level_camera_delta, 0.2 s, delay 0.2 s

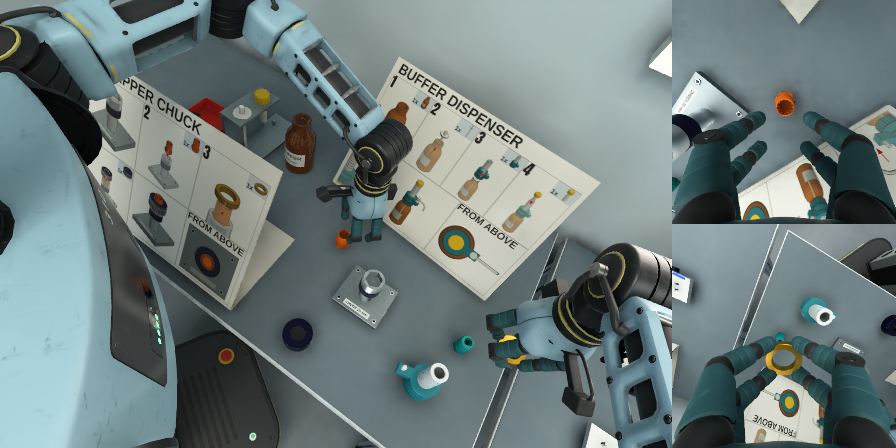R 305 494 122, 0 100 0, -99 0 14, 14, tips 19 -15 129, 19 15 129, -19 15 130, -19 -15 129. L 119 622 385, 0 100 0, -16 0 99, 38, tips 19 27 131, 19 -27 131, -19 -27 131, -19 27 131. Base. Camera 695, 10 85 52, 99 -12 0

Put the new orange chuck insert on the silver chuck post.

R500500500500500500486t499514495i504478489m504477488r504523488 L500507501500500500500i500500500m500500500r500500500 B500500500
